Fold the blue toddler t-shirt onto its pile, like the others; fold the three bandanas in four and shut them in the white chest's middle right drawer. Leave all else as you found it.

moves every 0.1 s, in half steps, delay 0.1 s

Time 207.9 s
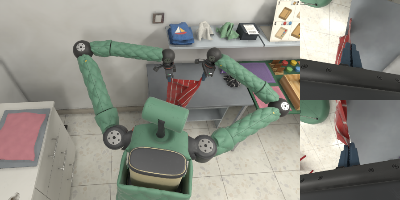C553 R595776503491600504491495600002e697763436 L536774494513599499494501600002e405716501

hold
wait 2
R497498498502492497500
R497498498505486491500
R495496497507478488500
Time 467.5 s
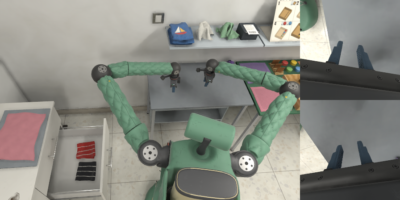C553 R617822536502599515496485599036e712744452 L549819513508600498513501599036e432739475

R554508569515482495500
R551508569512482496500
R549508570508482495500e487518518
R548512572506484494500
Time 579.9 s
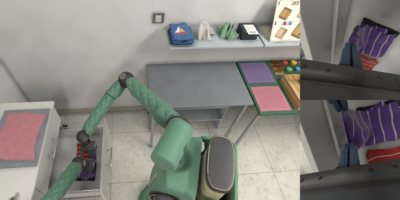C553 R404898413519594470402518493002e466791515 L409896390522596518403523494003e384776276

R494500499 L497502498
R488504497 L489506498501500498500
R482510496499498497500 L483510497499498497500
R479514496 L479512496499498497500
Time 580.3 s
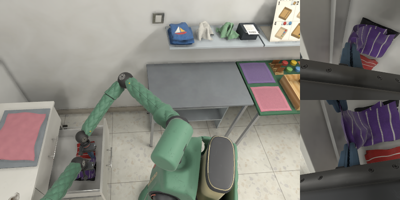C553 R402899413519594470402518492002e465792514 L407897390523596518403524494003e384777276

R476516497499498497500 L478514498
R475514494 L478516498501498498500
R475514494501500498500 L478516498500498496495e501530503
R474516496501500498500 L477518495e501530503
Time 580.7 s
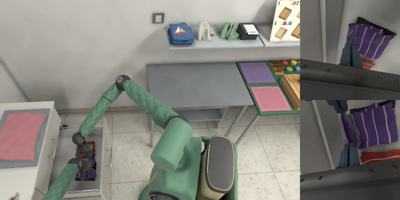C553 R396903412522593470402520491002e461795511 L402901390524595518404526492003e384781275

R476516497499498497500 L479518496501498498500e500528507
R478518498 L479520496
R476514497501498498500 L478514498501498498500
R477516495 L479516496
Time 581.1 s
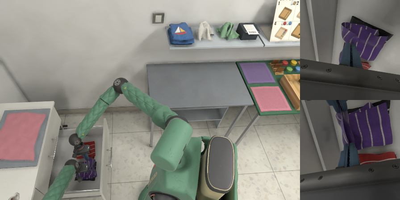C553 R391907412524592470403522490002e458798507 L397905390526595519404528491003e384785275

R477518495501498498500 L479518496501498498500
R478518498501498498500 L480518497
R478520498501496498500 L478520498501498498500
R479520499 L478518498501496498500
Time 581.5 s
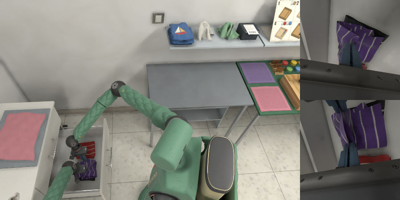C553 R386912412526592471403524489002e453801502 L392909389527594519405529490003e384790274

R479520496 L482518496
R480518495500498500500 L482518496499498502500
R480518495 L482520496499498502500e502524513
R479520496502498501500 L480522497e501524517
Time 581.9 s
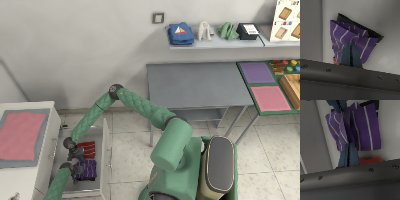C553 R381917411527592471404524487002e450805498 L388914389527594520405530488003e385794275

R479520496501496503500 L480520497500496500500
R479520499 L483520497499496502500
R480520497501498503500 L483520497501498503500
R480522495501498503500 L480522497501498503500
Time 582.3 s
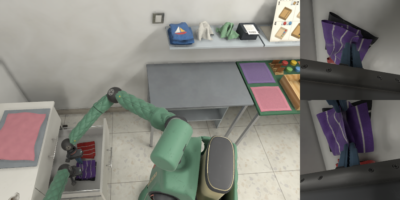C553 R376922411527592472404523485002e447808494 L383919389526594520405529486003e385797276

R479522496e481524467 L479522496501498503500
R480520497501500503500e483520471 L483522497
R485516498 L485518498501500503500
R488512500499500502500 L491510499
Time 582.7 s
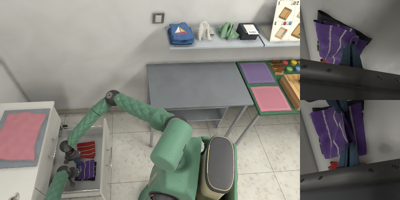C553 R372927410525593472404522484002e444811489 L379925388525595521405528486003e385801277

R496504500499500502500 L496502500499500502500
hold
hold
hold
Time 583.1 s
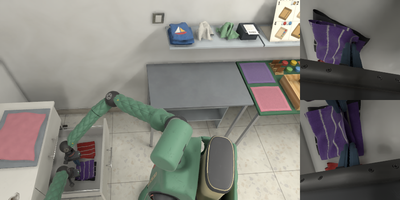C553 R370929410525593472403521484002e444813488 L378926388524595520405527486003e386802278

hold
hold
hold
R502498501
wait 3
R498496499500500500514 L498496499500500500515
R497496498500500500518 L497496498500500500518
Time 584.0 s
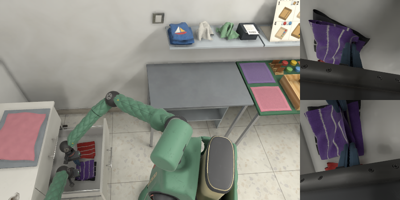C553 R371929410525593472403521484002e444813488 L378926388524595520405527486003e386802278

R497496498 L497496498
R494496499 L496496500
R494496499 L494496499
R495496497 L494498499
